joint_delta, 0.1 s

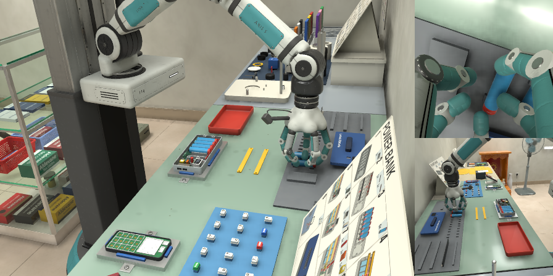R joints 4 49 80 -6 50 -64, 696 -69 794, 1 -8 -100, 44 89 -7, 39, tips 0 -26 144, 33 -15 146, 13 18 142, -23 26 146, -21 -7 143. Torso joints 597. Base. Camera 972 -1015 1343, -46 77 -44, 87 48 -7

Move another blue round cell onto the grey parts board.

R501501500500499499505t500492502i499504499m506508503r504500499l490497503 B500500500
